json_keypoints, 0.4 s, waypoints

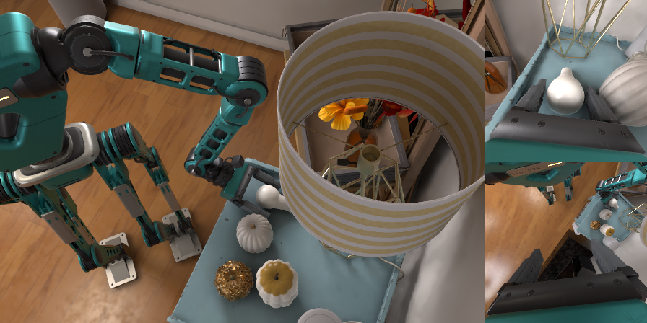R 280 47 1356, 0 0 -100, 0 100 0, 94. L 265 460 703, 63 65 -42, 72 -69 0, 75. Camera 684 348 1809, -44 7 -89, 35 93 -10
{"right": {"points": [279.9, 46.5, 1476.4, 280.0, -10.3, 1356.3, 280.0, 103.7, 1356.5]}, "left": {"points": [189.3, 382.2, 754.1, 299.0, 427.4, 703.3, 230.5, 493.3, 703.0]}}

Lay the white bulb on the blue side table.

{"right": {"points": [280.0, 46.6, 1476.3, 280.0, -10.2, 1356.2, 280.0, 103.8, 1356.4]}, "left": {"points": [180.0, 372.5, 821.3, 289.6, 417.7, 770.4, 221.2, 483.6, 770.2]}}
